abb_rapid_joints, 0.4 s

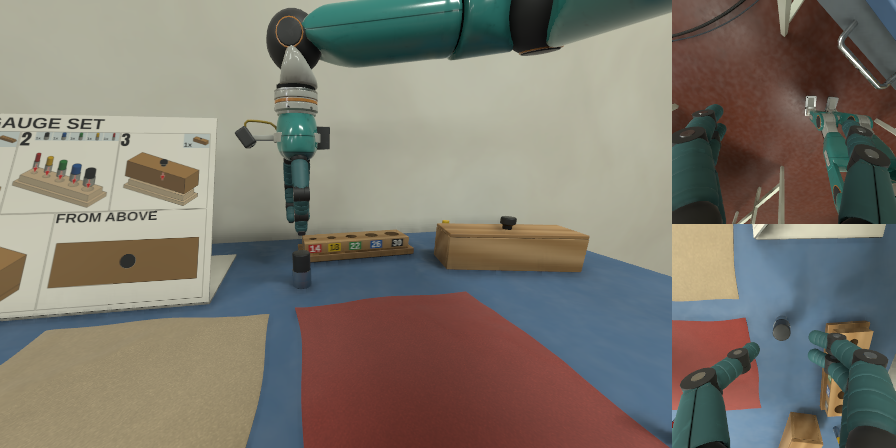R joints 93 78 -77 100 99 -84 77, 485 -310 971, 1 0 -100, 82 -57 0, 54, tips 0 -36 145, 12 35 146, -12 35 146. L joints 15 97 -7 133 -89 81 -43, 301 364 916, 0 0 -100, 0 -100 0, 126, tips 0 75 145, 12 -74 147, -12 -74 147. Torso joints 464. Base. Head -46 14. Camera 172 -67 1062, 67 -70 -25, -72 -70 0
T_ROB_R: MoveAbsJ [93.2,78.2,-76.5,99.8,98.8,-84.4,76.5], vmax, fine, tool0;
T_ROB_R: g_MoveTo 53.8;
T_ROB_R: Set_thumb [0.0,-36.0,145.3];
T_ROB_R: Set_index [11.5,34.9,146.3];
T_ROB_R: Set_middle [-11.5,34.9,146.3];
T_ROB_L: MoveAbsJ [15.1,97.2,-6.9,133.5,-88.8,81.4,-42.7], vmax, fine, tool0;
T_ROB_L: g_MoveTo 126.1;
T_ROB_L: Set_thumb [0.0,75.1,145.4];
T_ROB_L: Set_index [11.5,-74.1,146.5];
T_ROB_L: Set_middle [-11.5,-74.1,146.5];
Set_torso [464.2];
Set_base [0.0,0.0,0.0];
Set_head [-45.9,14.4];

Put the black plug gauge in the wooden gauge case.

T_ROB_R: MoveAbsJ [89.5,77.0,-77.5,100.0,96.0,-80.5,77.0], vmax, fine, tool0;
T_ROB_R: g_MoveTo 54.1;
T_ROB_R: Set_thumb [0.0,-36.1,145.1];
T_ROB_R: Set_index [11.5,34.9,146.1];
T_ROB_R: Set_middle [-11.5,34.9,146.1];
T_ROB_L: MoveAbsJ [15.0,97.3,-6.8,133.5,-88.8,81.4,-42.7], vmax, fine, tool0;
Set_base [-0.2,-0.1,0.0];
